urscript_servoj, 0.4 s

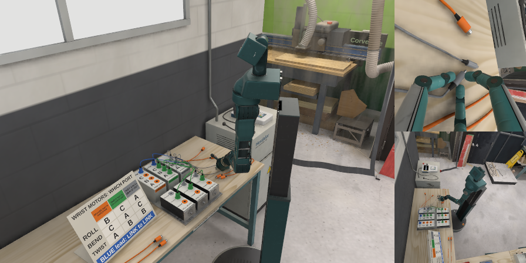R joints 72 -1 74 41 -47 39, 239 -399 21, 7 -74 -67, -86 -38 33, 22, tips 0 -20 152, 16 10 153, -17 10 152. Torso joints 836. Base. Camera -25 1326 1252, 22 -85 -48, -97 -24 -2
servoj([1.2609, -0.0202, 1.2940, 0.7194, -0.8207, 0.6725])
rq_move(217)
set_thumb([0.000, -0.020, 0.152])
set_index([0.016, 0.010, 0.153])
set_middle([-0.017, 0.010, 0.152])
set_torso([0.836])
set_base([0.000, 0.000, 0.0000])

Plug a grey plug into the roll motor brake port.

servoj([1.2694, -0.0178, 1.2774, 0.7426, -0.8144, 0.6454])
rq_move(216)
set_index([0.017, 0.010, 0.153])
set_middle([-0.017, 0.010, 0.153])
set_base([0.000, 0.000, 0.0003])
